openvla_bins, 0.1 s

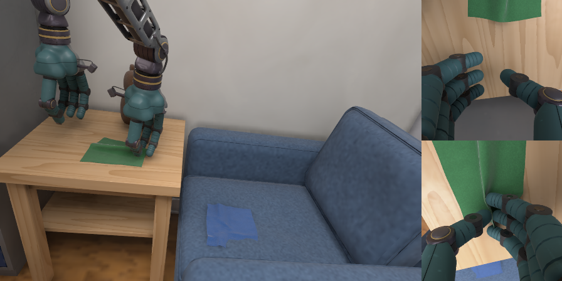R -246 24 911, -23 82 52, 20 -48 85, 0, tips 0 -15 232, 37 2 233, 0 13 235, -37 1 233. L -504 -95 905, -15 87 47, -10 46 -88, 32, tips 0 32 232, 37 -29 234, 0 -29 234, -37 -29 235. Camera 1128, 15 -87 -47

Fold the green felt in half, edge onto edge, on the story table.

129 128 128 135 121 136 0 128 128 128 128 128 128 128 128 128 128 128 128 135 133 120 128 128 128 41 128 128 128 128 128 128 128 128 128 128 128 128
